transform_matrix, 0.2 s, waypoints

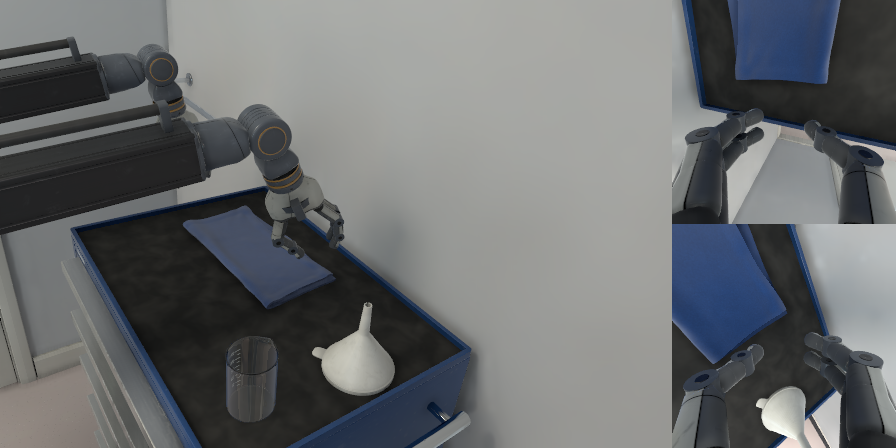R 802 -275 112, 44 -2 -90, 83 -37 42, 44, tips 0 -31 145, 12 30 146, -12 30 146. L 734 93 101, 23 0 -97, -97 -6 -23, 45, tips 0 31 146, 12 -30 147, -12 -30 146. Camera 325 -891 603, 56 66 -50, 80 -60 10
right matrix: 0.339 0.832 0.439 0.802 0.930 -0.366 -0.024 -0.275 0.141 0.416 -0.898 0.112; gripper: 0.044; thumb: 0.000 -0.031 0.145; index: 0.012 0.030 0.146; middle: -0.012 0.030 0.146
left matrix: 0.059 -0.970 0.235 0.734 -0.998 -0.061 0.000 0.093 0.015 -0.234 -0.972 0.101; gripper: 0.045; thumb: 0.000 0.031 0.146; index: 0.012 -0.030 0.147; middle: -0.012 -0.030 0.146

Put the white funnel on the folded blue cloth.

right matrix: 0.723 0.560 0.405 0.786 0.634 -0.770 -0.066 -0.325 0.275 0.305 -0.912 0.152; gripper: 0.045; thumb: 0.000 -0.032 0.145; index: 0.012 0.031 0.146; middle: -0.012 0.030 0.147
left matrix: 0.125 -0.992 -0.010 0.670 -0.992 -0.125 -0.005 0.147 0.004 0.011 -1.000 0.120; thumb: 0.000 0.031 0.145; index: 0.012 -0.031 0.147; middle: -0.012 -0.031 0.147
